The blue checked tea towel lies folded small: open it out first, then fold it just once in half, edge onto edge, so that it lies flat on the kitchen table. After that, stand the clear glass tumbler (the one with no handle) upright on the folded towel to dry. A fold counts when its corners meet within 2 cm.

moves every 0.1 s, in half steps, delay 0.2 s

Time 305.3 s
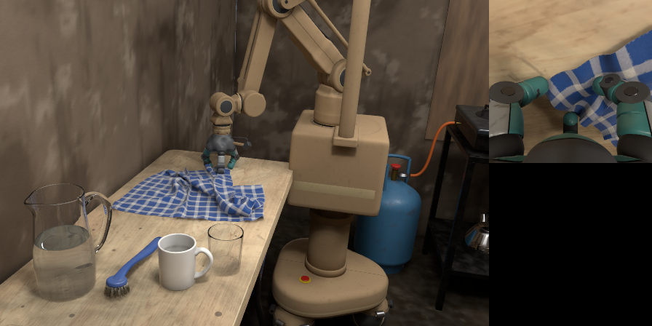C521 R483645622499600499418499442062t500459620i536521619m464521620e524509641

R497504497t500511500i491495500m509495500
R497504497t500512500i490494500m511494500
R496504499t500512500i490494500m511494500
R496504499t500506500i495497500m505497499
Rt500508496i490494495m511494494
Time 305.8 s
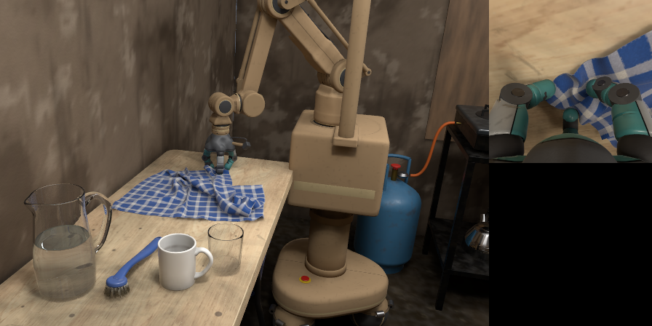C521 R483645621499600499418499442041t500470620i527516620m473515620e524509641

R497504497t500514491i482490487m518489486
Rt500517488i478488482m522487481
R499500499t500513492i484491487m516491487
Rt500506496i491495493m508495493
R499500499
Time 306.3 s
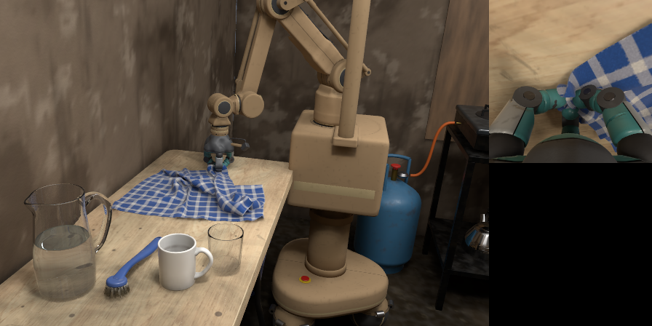C521 R482645621499600499418498442007t500485613i512507612m490506611e524510640

R497500497t500506497m508495493
Rt500505497i491495493m508495494
Ri492495494m508496494
Rt500505497m507496494
Rt500504498i493496495m506497495
Rt500505497i492495494m507496494
R501496501t500508495i489494491m510494491
R501492501t500508494i489493490
hold
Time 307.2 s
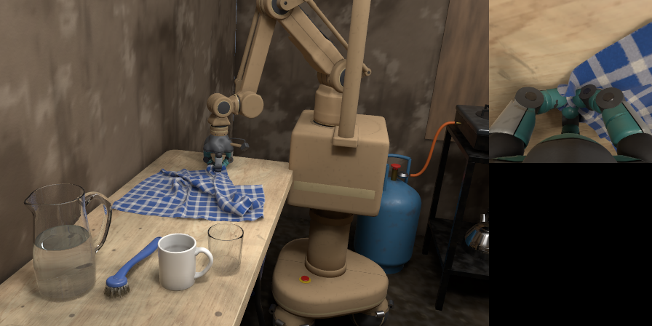C521 R481645620499600499418498442007t500485615i512507613m489506613e524509640

R497496500t500508494i488493490m511494490
R496494499
R494488497
R493480493i488493489
R489472492t500509494
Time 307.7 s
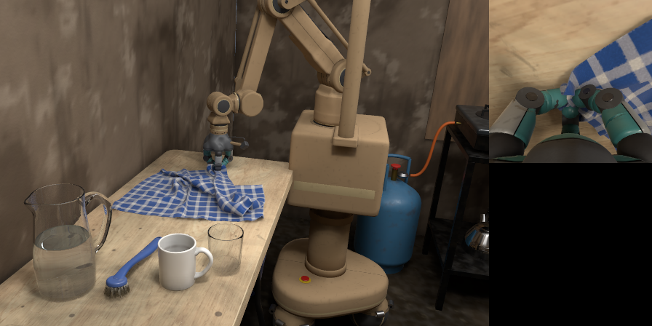C521 R481644620499600499418498442006t500485615i512507614m490506613e525509641

R486466489
R484464488
R484464488
R487468490
R491480494
